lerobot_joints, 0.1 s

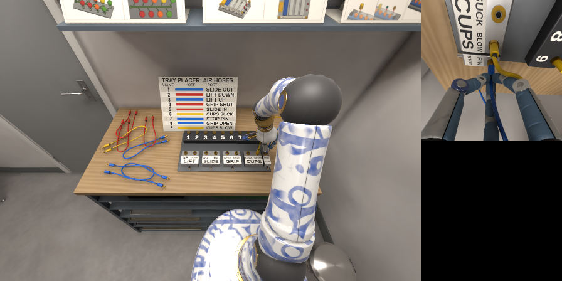R joints 6 30 1 108 -30 42 41, 512 -123 96, 5 -33 -94, 91 -38 18, 4, tips 0 -11 148, 9 4 148, -9 3 148. Torso joints 594. Base. Head 0 50. Camera 17 151 734, 64 0 -77, 0 -100 0
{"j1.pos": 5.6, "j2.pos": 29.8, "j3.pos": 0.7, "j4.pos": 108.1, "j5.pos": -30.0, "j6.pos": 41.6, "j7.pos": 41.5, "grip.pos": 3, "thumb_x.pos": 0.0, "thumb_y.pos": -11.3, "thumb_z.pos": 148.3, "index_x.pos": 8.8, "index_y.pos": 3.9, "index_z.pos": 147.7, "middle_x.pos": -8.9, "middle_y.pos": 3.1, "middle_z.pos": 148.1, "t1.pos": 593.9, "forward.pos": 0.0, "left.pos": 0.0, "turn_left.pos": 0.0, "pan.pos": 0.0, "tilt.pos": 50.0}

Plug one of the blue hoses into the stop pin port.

{"j1.pos": 5.2, "j2.pos": 30.9, "j3.pos": 0.2, "j4.pos": 108.4, "j5.pos": -30.6, "j6.pos": 40.5, "j7.pos": 42.2, "grip.pos": 0, "thumb_x.pos": 0.0, "thumb_y.pos": -9.3, "thumb_z.pos": 145.3, "index_x.pos": 4.8, "index_y.pos": 3.9, "index_z.pos": 145.7, "middle_x.pos": -6.9, "middle_y.pos": 7.1, "middle_z.pos": 147.1, "t1.pos": 593.6, "forward.pos": 0.1, "left.pos": -0.1, "turn_left.pos": 0.0, "pan.pos": 0.0, "tilt.pos": 50.0}
